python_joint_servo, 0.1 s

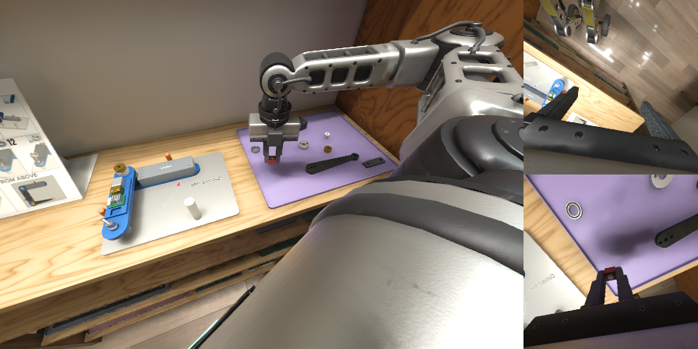R joints 94 77 -100 126 -92 85 89, 339 -308 86, 0 0 -100, -65 -76 0, 19. L joints 3 126 28 112 135 -99 34, 300 310 354, 0 0 -100, 0 100 0, 110. Torso joints 364. Base. Head -42 50. Camera 97 -52 433, 48 -43 -77, -67 -74 0
right.servo_j([1.649, 1.350, -1.745, 2.193, -1.612, 1.486, 1.553])
right.gripper.move(0.019)
left.servo_j([0.047, 2.201, 0.481, 1.958, 2.361, -1.734, 0.601])
left.gripper.move(0.110)
torso.move(0.364)
base.move(0.000, 0.000, 0.000)
head.move(-0.734, 0.873)

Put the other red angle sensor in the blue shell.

right.servo_j([1.662, 1.129, -1.736, 2.160, -1.582, 1.484, 1.684])
right.gripper.move(0.000)
left.servo_j([0.048, 2.201, 0.480, 1.958, 2.361, -1.734, 0.601])
head.move(-0.733, 0.872)
